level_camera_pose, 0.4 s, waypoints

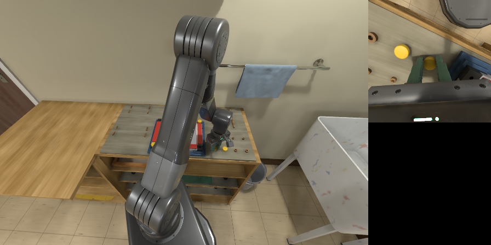R 168 670 456, 0 100 0, -90 0 -44, 24. Base. Camera 1486, 0 72 69, 100 0 0
R542668364500600500410500456024 B500500500

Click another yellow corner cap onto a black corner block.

R537651363500600500416500446000
